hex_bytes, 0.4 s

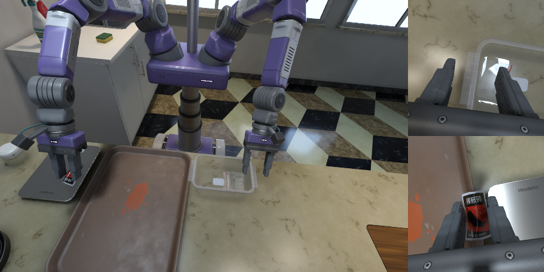R -341 483 296, -4 91 -40, -100 0 9, 33. L 196 506 346, -5 85 -52, -100 -1 9, 56. Camera 603, 5 72 69, 100 -7 0

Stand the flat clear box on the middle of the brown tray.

800803800800800801A777537E2934800800801680
